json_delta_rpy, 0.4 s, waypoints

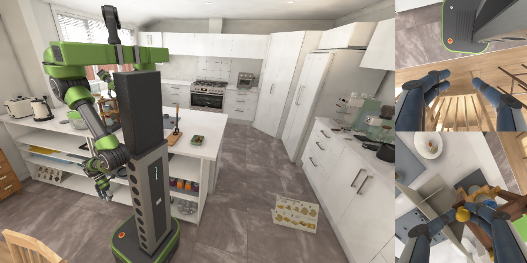R 744 -404 1227, 1 2 -100, 21 98 2, 16, tips 0 -16 144, 12 15 145, -12 19 146. L 37 219 840, 0 0 -100, -100 0 0, 40, tips 0 29 145, 12 -28 146, -12 -28 146. Base. Camera -792 582 1675, 44 -78 -44, -86 -51 4

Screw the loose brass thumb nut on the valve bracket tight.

{"right": {"position": {"x": -1.0, "y": -0.7, "z": -1.5}, "rotation": {"roll": -0.7, "pitch": 0.4, "yaw": -3.5}, "grip": 0.17, "thumb": {"thumb_x": 0.0, "thumb_y": -3.7, "thumb_z": 0.2}, "index": {"index_x": 0.0, "index_y": 3.0, "index_z": 0.1}, "middle": {"middle_x": 0.0, "middle_y": 3.1, "middle_z": 0.1}}, "left": {"position": {"x": 0.3, "y": -0.1, "z": 0.2}, "grip": 0.32, "thumb": {"thumb_x": 0.0, "thumb_y": 0.2, "thumb_z": 0.0}, "index": {"index_x": 0.0, "index_y": 0.6, "index_z": 0.1}, "middle": {"middle_x": 0.0, "middle_y": 0.6, "middle_z": 0.1}}, "base": {"forward": 0.1, "left": 0.0, "turn_left": 0.0}}
